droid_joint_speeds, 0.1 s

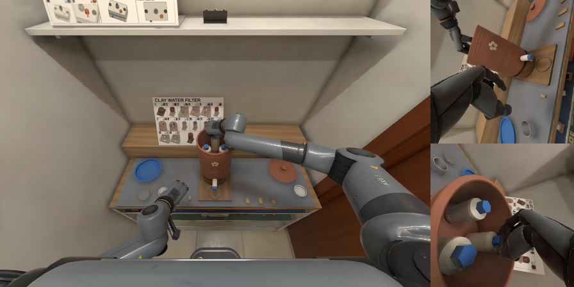R joints 54 41 -72 96 35 -38 -1, 640 1 337, 48 -12 -87, 30 95 3, 9, tips 16 29 123, 25 63 124, 6 45 64, -14 42 56. L joints -17 55 -52 130 -34 -52 41, 364 164 253, 34 30 -89, -81 58 -12, 20, tips 17 -21 124, 26 -72 125, 6 -44 74, -13 -40 66. Torso joints 927. Base. Head 0 50. Camera 126 -1 877, 64 0 -77, 0 -100 0

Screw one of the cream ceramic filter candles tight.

[-0.19, -0.23, 0.16, -0.02, -0.68, -0.52, 0.69, 1.00, 0.000, 0.000, 0.000, 0.000, 0.000, 0.000, 0.000, 0.000, 0.000, 0.000, 0.000, 0.000, 0.00, -0.01, -0.01, 0.00, -0.01, -0.01, 0.00, 0.79, 0.000, 0.000, 0.000, 0.000, 0.000, 0.000, 0.000, 0.000, 0.000, 0.000, 0.000, 0.000, 0.000, 0.000, 0.000, 0.00, 0.00, 0.00]
